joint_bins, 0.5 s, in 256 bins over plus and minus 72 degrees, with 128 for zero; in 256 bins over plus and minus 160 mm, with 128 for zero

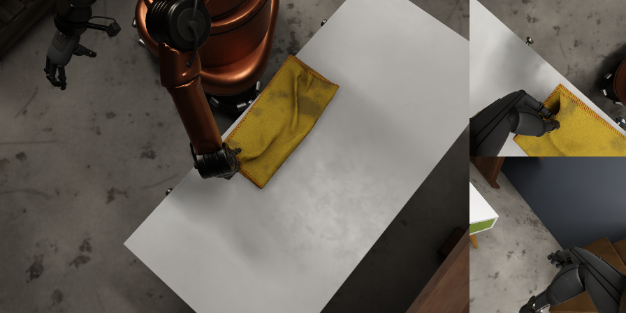R joints -52 70 -28 104 60 -14 -22, 488 82 715, 0 0 -100, 100 0 0, 81, tips 13 -10 103, 18 89 104, 3 90 105, -11 90 102. L joints 18 98 -60 54 -129 -51 130, 358 431 488, -79 -4 -61, -61 -4 79, 0, tips 13 -33 105, 15 -43 105, 6 -37 61, -8 -34 54. Torso joints 14. Camera 595 685 1678, -18 -20 -96, -66 75 -3

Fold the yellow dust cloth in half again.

128 128 128 128 128 128 128 255 128 128 128 128 128 128 128 128 128 128 128 128 129 129 128 126 128 127 129 0 128 127 128 128 128 128 128 128 126 128 128 126 128
